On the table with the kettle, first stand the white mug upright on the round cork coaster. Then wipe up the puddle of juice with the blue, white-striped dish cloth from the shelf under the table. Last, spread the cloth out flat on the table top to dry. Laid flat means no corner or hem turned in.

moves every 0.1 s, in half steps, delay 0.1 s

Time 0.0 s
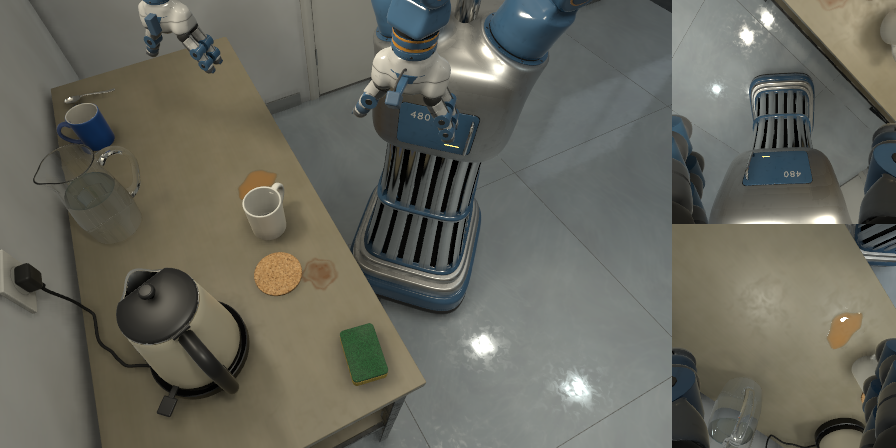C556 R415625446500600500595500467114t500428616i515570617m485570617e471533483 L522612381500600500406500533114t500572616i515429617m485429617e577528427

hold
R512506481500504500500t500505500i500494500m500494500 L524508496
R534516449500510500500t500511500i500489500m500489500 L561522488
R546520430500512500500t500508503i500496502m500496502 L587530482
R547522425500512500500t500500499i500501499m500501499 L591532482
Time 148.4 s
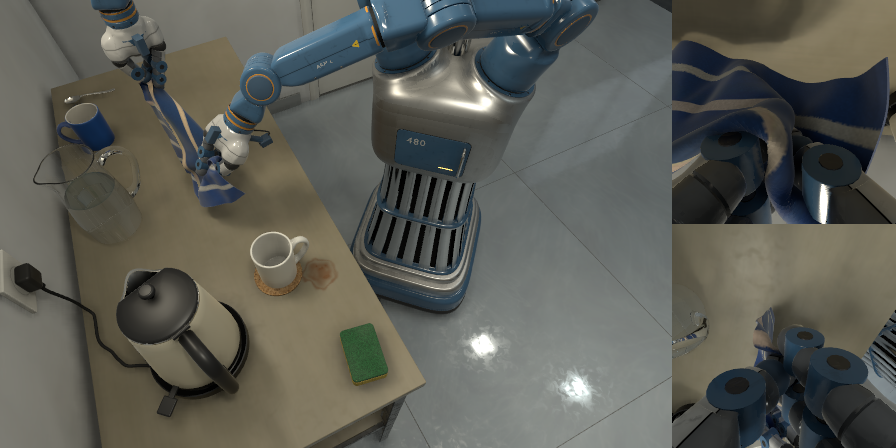C556 R401629433500600500573500568000t500497615i521505618m479505618e478570440 L432655394442579478550512414000t500503615i520495618m479498617e537593421

hold
hold
hold
hold
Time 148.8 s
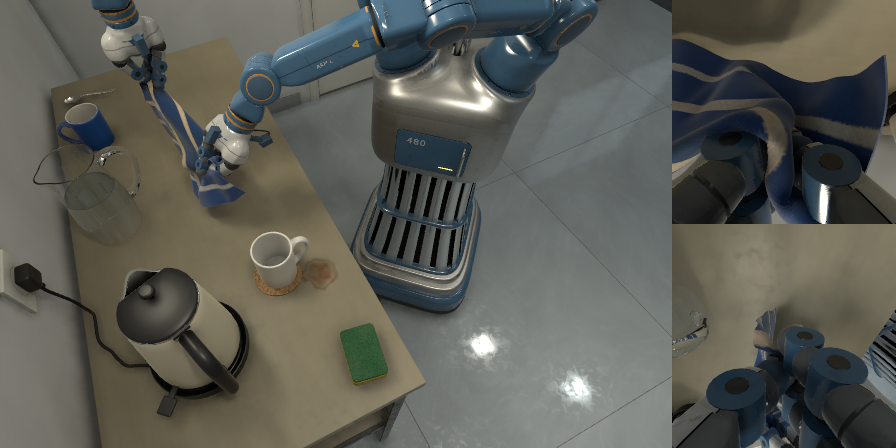C556 R401629433500600500573500568000t500497615i521505618m479505618e478570440 L432655394442579478550512414000t500503615i520495618m479498617e537593421

hold
hold
hold
hold
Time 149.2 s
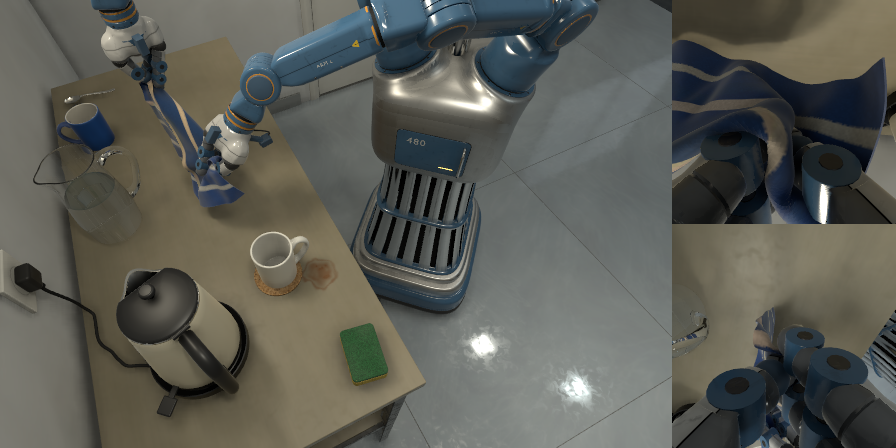C556 R401629433500600500573500568000t500497615i521505618m479505618e478570440 L432655394442579478550512414000t500503615i520495618m479498617e537593421

hold
hold
hold
hold
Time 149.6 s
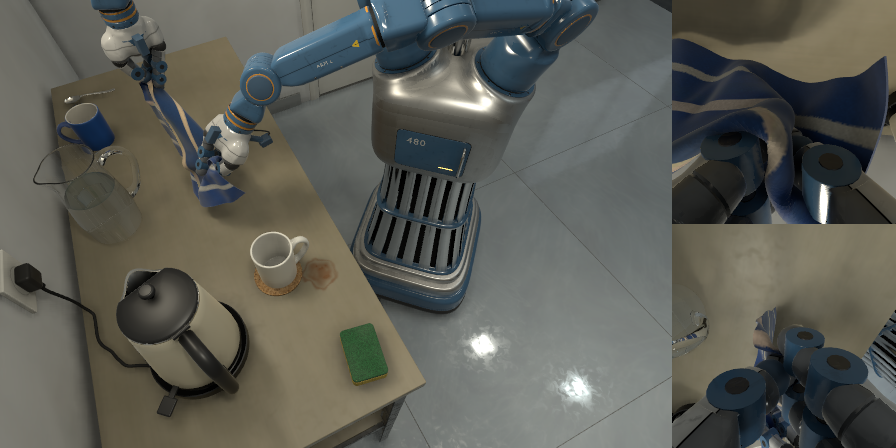C556 R401629433500600500573500568000t500497615i521505618m479505618e478570440 L432655394442579478550512414000t500503615i520495618m479498617e537593421

hold
hold
R519520512 L519516506501504490500
R536540525e535488483 L533534513502508482500
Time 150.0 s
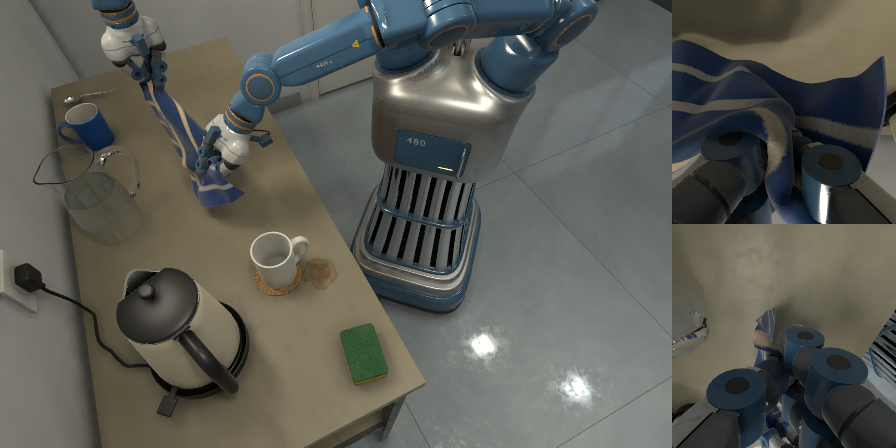C556 R401629434500600500573500568000t500497615i521505618m479505618e478570440 L433656395443579478549512414000t500503615i520495618m479498617e537593421

R545544528500502502500 L540538516502508480500
R543544526 L542540516502508480500
R543546528 L540540516504508480500
R543546528 L538538519504506478500
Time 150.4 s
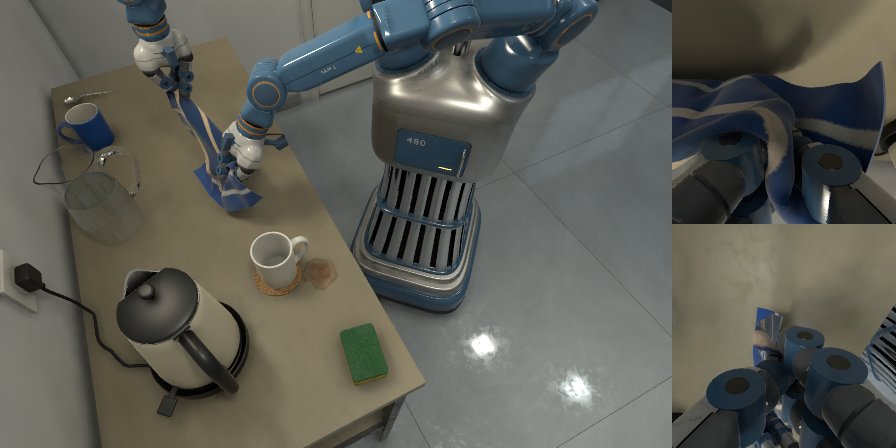C556 R411640440499600500574501568000t500497615i521505618m479505618e485567437 L441664398454587483545507411000t500503615i520495618m479498617e538593419

R543544528 L538538519502508478500
R541544528502502500500 L538536517502508480500
R543544528502502498500 L535532513504508482500
R543544528502502496500 L531528513504508482500
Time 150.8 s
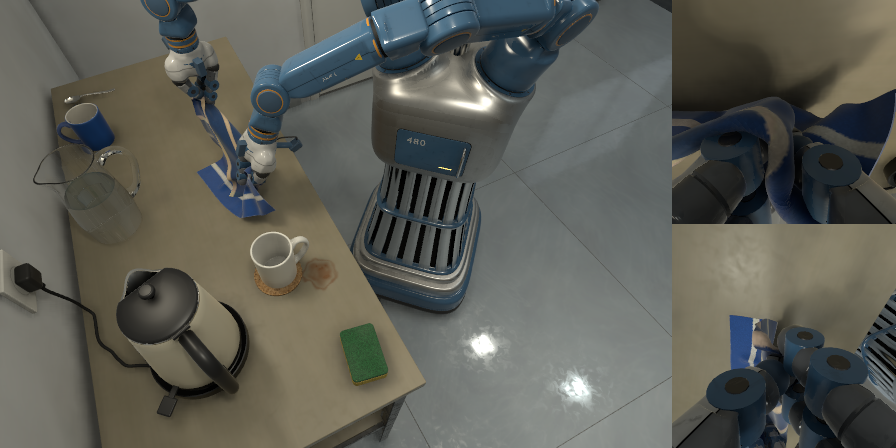C556 R420650446500600500574500567000t500497615i521505618m479505618e490565436 L449672402467594488541502409000t500503615i520495618m479498617e538594418

R543544528504502496500 L527526514503508484500
R543544530506500495500 L525522514501508488500
R543542530505500493500 L525520512503508488500
R543542528505500493500 L523516510503508488500
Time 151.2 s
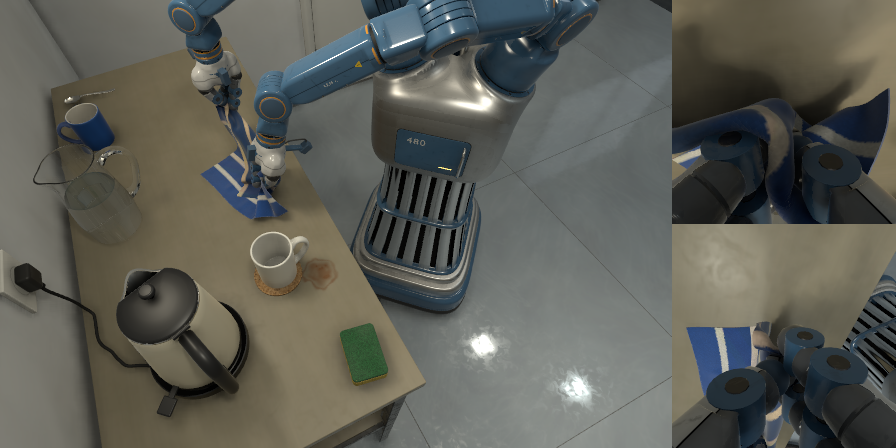C556 R430661452503600503575496566000t500497615i521505618m479505618e492564436 L455678405478597491536500407000t500503615i520495618m479498617e538596418

R541544530505502493500 L521518512503508488500
R541542532505502493500 L521516512503508488500
R545542530505500491500 L521514512503508488500
R545542530505500491500 L521514512501508488500
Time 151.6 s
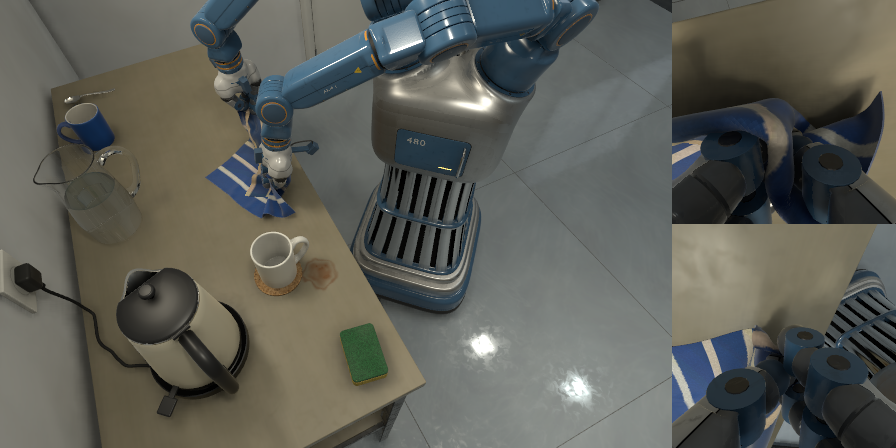C556 R439670459509599507575489565000t500497615i521505618m479505618e490566435 L459681408486599495530499405000t500503615i520495618m479498617e538598417

R545540530507500491500 L519516512501506490500
R547538530507500491500 L519514514501504494500
R551538528507500491500e493522487 L519512514502504496500
R551536528507500489500 L517510512502504496500
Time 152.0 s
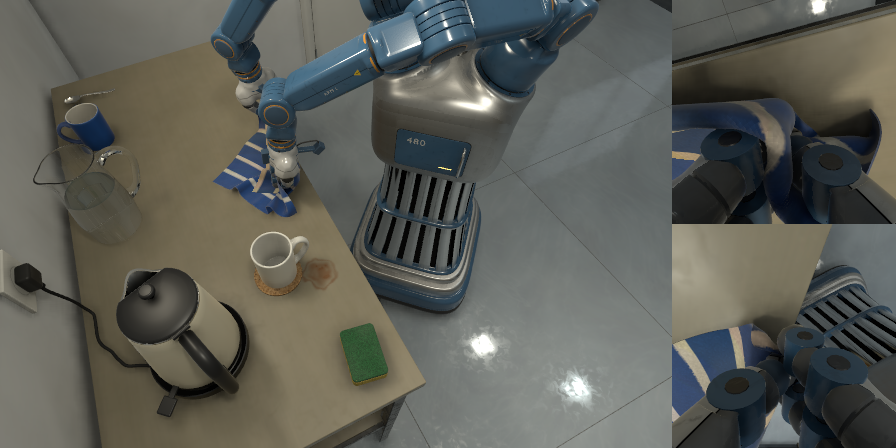C556 R450680465515598511574481565000t500497615i521505618m479505618e488569433 L464685411492600497526499404000t500503615i520495618m479498617e538598417

R543532526507500491500 L515510511502504496500
R534526521505500493500 L513508511
R521514512504500496500 L509504505500502498500
hold
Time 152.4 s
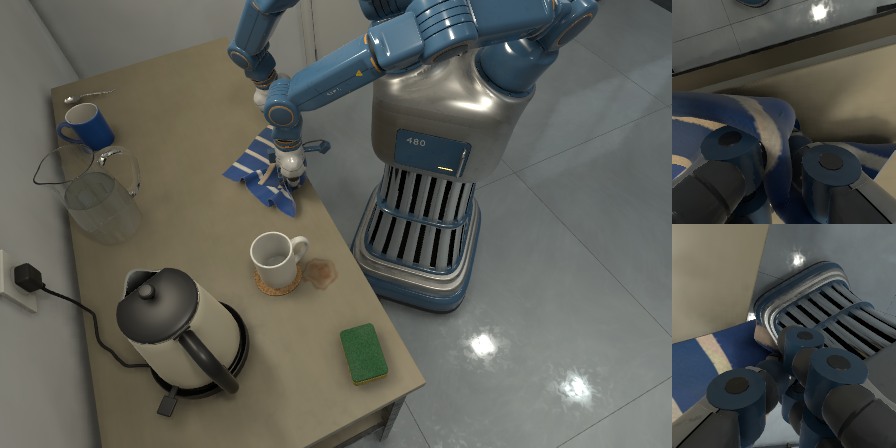C556 R458686470521596516572473564000t500497615i521505618m479505618e485574431 L467687413495600498524499403000t500503615i520495618m479498617e538597417

L500498500500500500500
hold
R500498502
Rt500511492 L498498498t500489492i495510494m504508495
Rt500504496i495496497m505496497 Lt500496496i495504498m504502499
Rt500490501i495508500m505508500 Lt500509500i495492500m505490501
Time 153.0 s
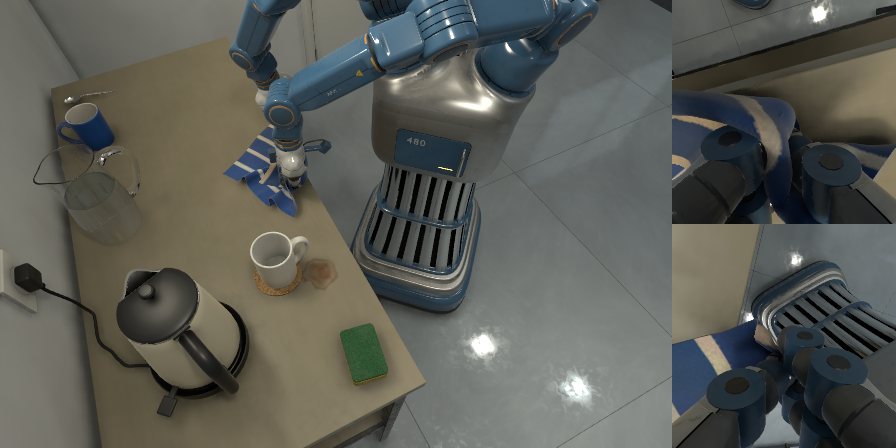C556 R459687470522596516572473564000t500497615i521505618m479505618e485574431 L467687413495600498524499403000t500503615i520495618m479498617e538597417

Rt500480501i495516499m505517499 Lt500519501i495483500m506482502
Rt500480502i494518500m506518500 Lt500520502i495482499m506480502
Rt500483501i497515500m504516500 Lt500516501i497483499m504482501
Rt500491499i499509500m501509500 Li499491500m501489500
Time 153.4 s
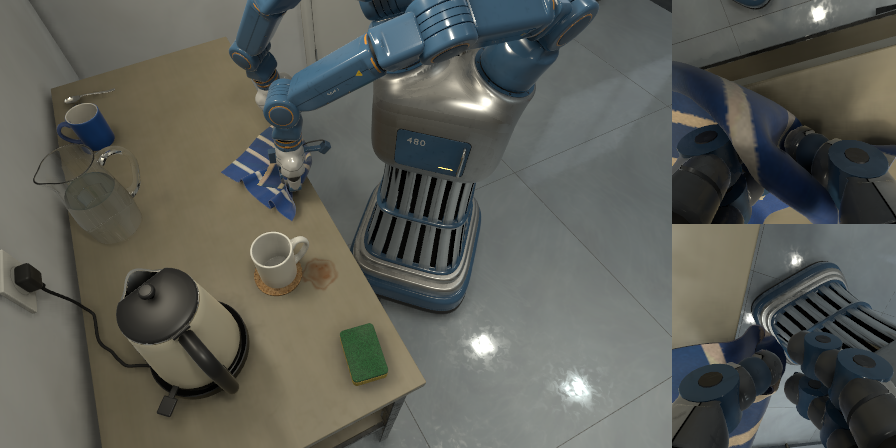C556 R459686470522596516572473564008t500484616i516514617m484514617e485574431 L467687413495600498524499403006t500516616i516486617m484487617e538597417

Rt500496499i500504500m500504500 Lm500495499
Lm500498500
hold
hold
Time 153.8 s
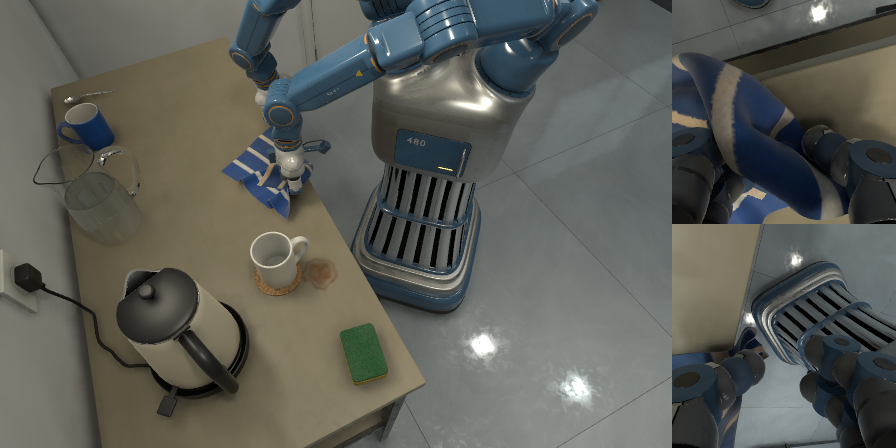C556 R459686470522596516572473564024t500476616i515523617m485523617e485574431 L467687413495600498524499403024t500524616i515477617m485478617e538597417

hold
hold
Rt500501500
hold
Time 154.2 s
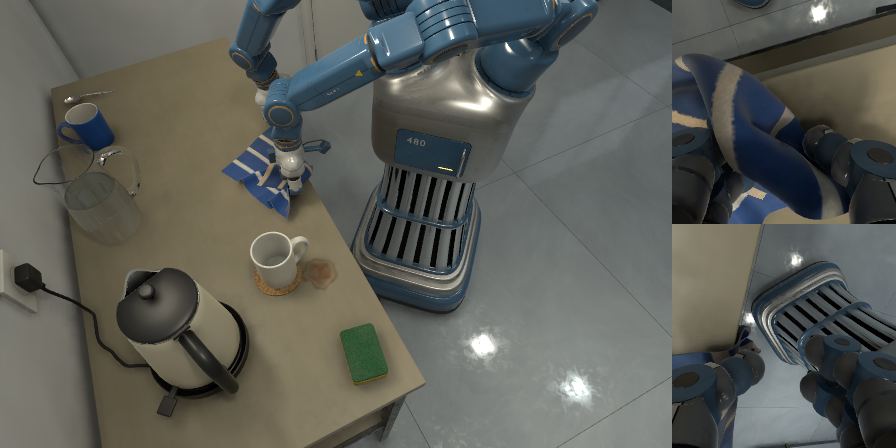C556 R459686470522596516572473564024t500475615i515523617m485523617e485574431 L467687413495600498524499403024t500524616i515477617m485477617e538597417

hold
R496466498496490500500t500497500i500503500m500503500 L502464502t500502500i500498500m500498500
R489434495490480503500t500491500i500509500m500509500 L504430502t500507500i500492500m500492500
R487428489488472503500t500490500i500510500m500510500 L506424497t500509500i500490500m500490500
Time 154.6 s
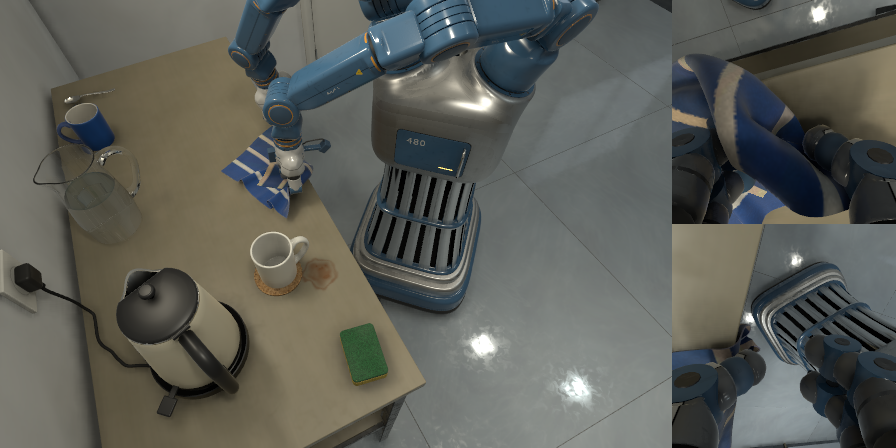C556 R458684470521596516570474566024t500476615i515523617m485523617e487572432 L467684413495600498524499403025t500525616i515477617m485477617e539595417

R481438486488464503500 L503438494
R474456480488448501500 L501458490i500495500
R474472476488432501500i500502500 L503474486
R472480476488424501500 L507484483500498498500
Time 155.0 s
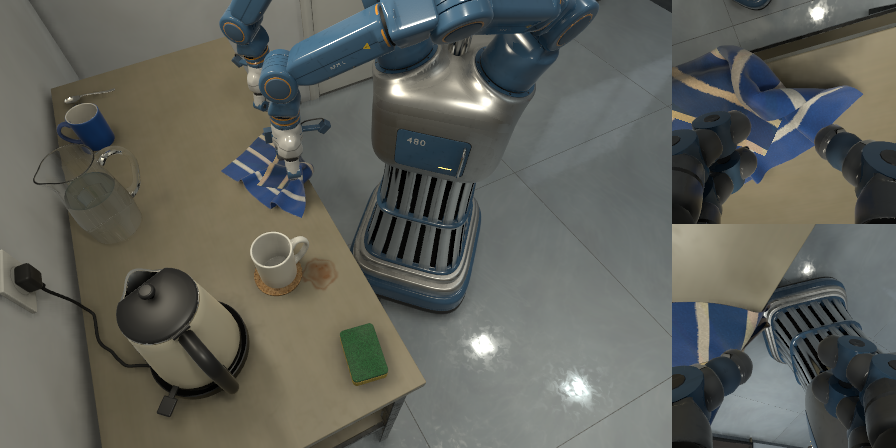C556 R454670467515598512548482586042t500467616i515532617m485532617e494560439 L467670412495600498524499403041t500533616i515469617m485469617e542588417

R469484473488424501500 L506486481
R469486471486424501500 L504488480
R469484471486424501500 L504488480502500500500
R469486473488426499500 L507488483
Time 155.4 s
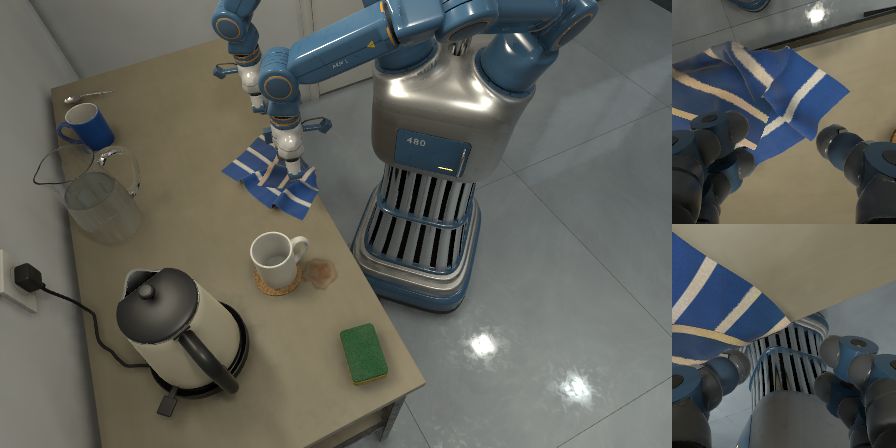C556 R448666461508599509491492599044t500466616i515532617m485533617e493554448 L469667408496600498525499403043t500534616i515468617m485467617e544587415

R469490473488426501500 L505490486500500498500
R471492470490424501500 L503492486
R473494468492424501500 L503494488
R473498464494424501500 L503496490
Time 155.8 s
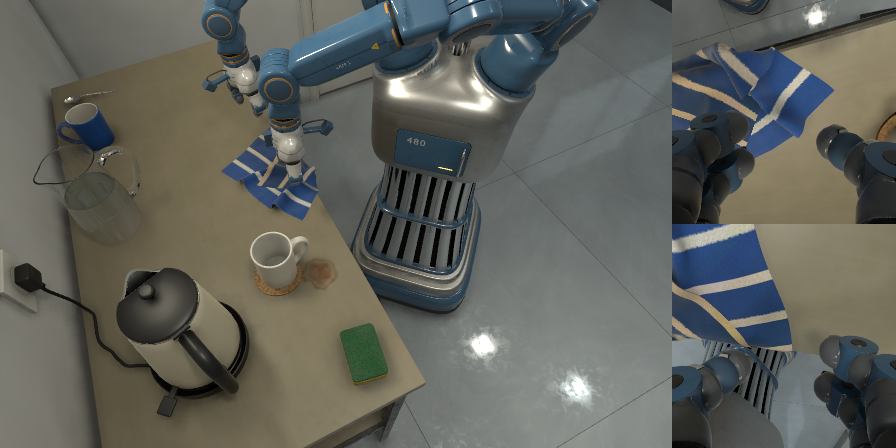C556 R441664454504600504438500578044t500466616i515532617m485533617e489551457 L470665404497600498525499403043t500534616i515468617m485467617e544587414

R473500464496424502500 L503500494
R475502466496424502500 L502500496
R475502466496424500500 L501500494
R475502466496424500500 L501500494
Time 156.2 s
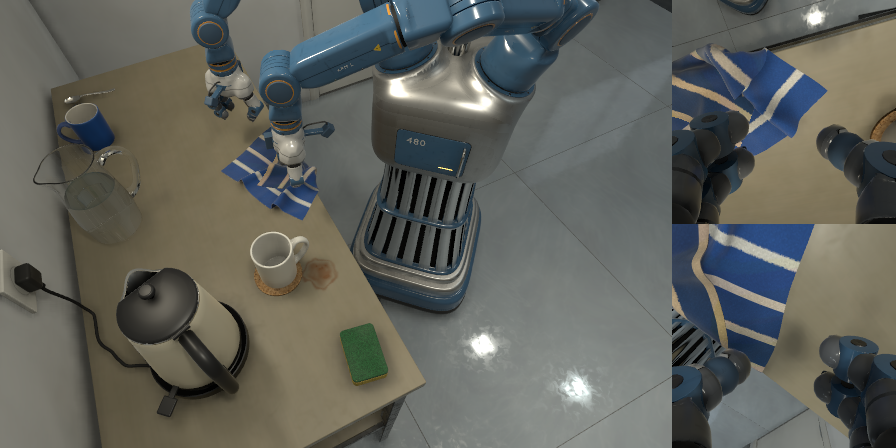C556 R435664446502600502404501529044t500466616i515532617m485533617e484552459 L470665402497600498525499403043t500534616i515468617m485467617e545587413

R477504470496430502500 L502500496
R486502481496458502500
R495500494498486500500 L500498500
R500498500
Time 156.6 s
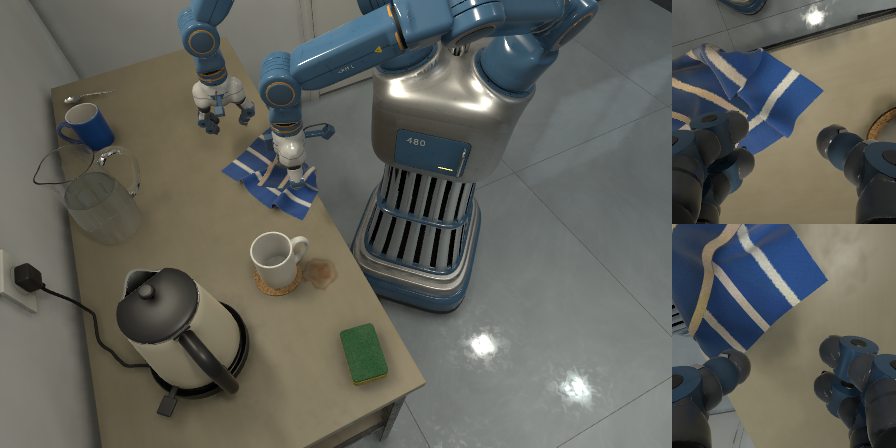C556 R430665440500600500402500482044t500466616i515532617m485533617e480554460 L470665401497600498525499403043t500534616i515468617m485467617e545587413

hold
R502504498 L500504500
R510524479500502502500 L500524496504502500500
R516546458500502504500 L499546490506504497500
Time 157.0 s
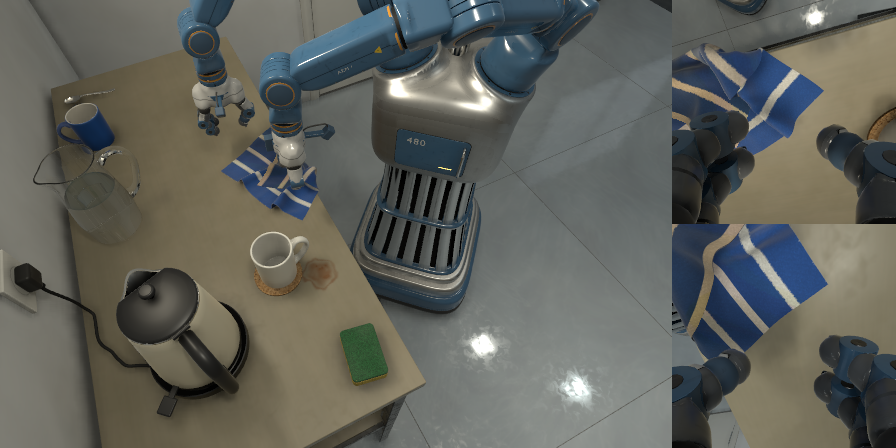C556 R430666439500600500402500481044t500466616i515533617m485533617e479554460 L470665401497600499524499403043t500534616i515468617m485467617e545588413

R518560452501500506500 L499560488506502497500
R514562459 L499564492506502497500
R510562477498500502500 L500562496
R503558492 L500558500
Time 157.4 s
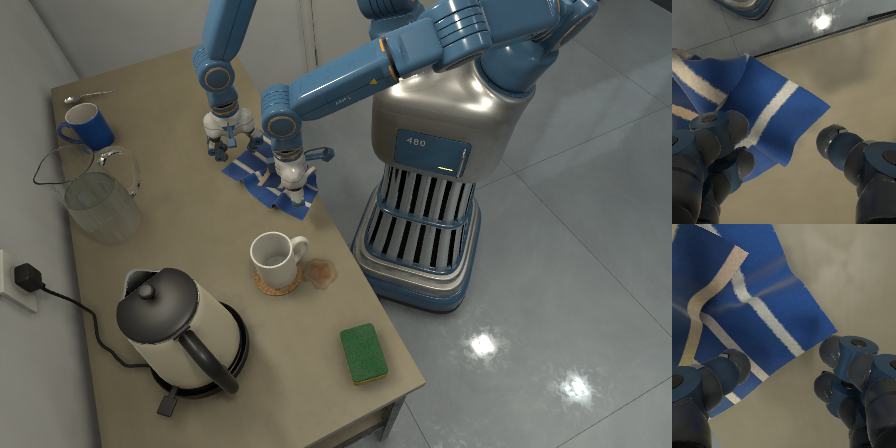C556 R434679429497600500402497481044t500466616i515533617m485533617e478561450 L470679399499600504522504403043t500534616i515468617m485467617e542597411

R500546500 L500546502500500500500
R500530500 L500532502
R502514502 L500516500
hold
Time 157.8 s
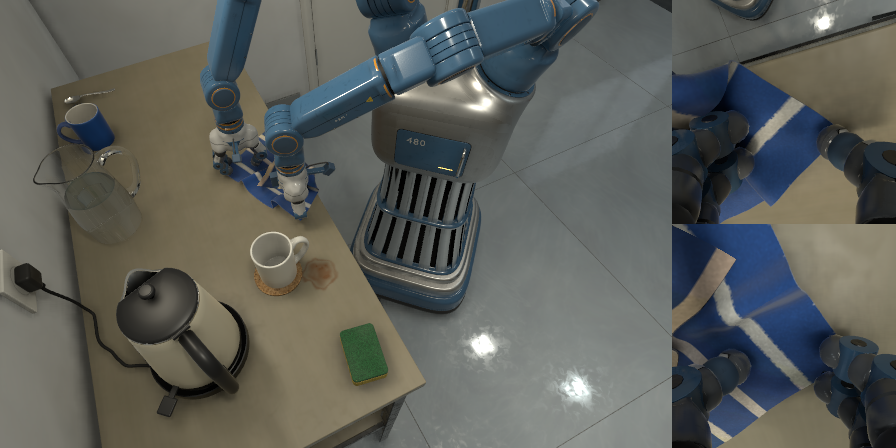C556 R434688429497600500402497481044t500466615i515533617m485533617e474568446 L470688399499600504522504403043t500533616i515468617m485467617e541604411

Lt500501500
Rt500500501
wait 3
Rt500499500 Lt500502500
R500502500
R502504500 L500502502
R506504501 L500504504
